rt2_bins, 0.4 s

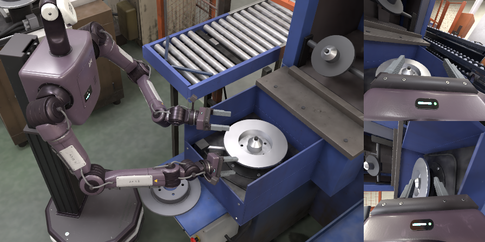R 714 -59 852, 80 50 -33, -7 -47 -88, 50. L 667 77 967, 100 3 1, 2 -97 25, 103. Camera 691 -1074 2149, -13 68 -72, 98 18 0

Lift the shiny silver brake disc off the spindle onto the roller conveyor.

0 134 132 122 134 140 117 139 120 123 82 91 154 164 16
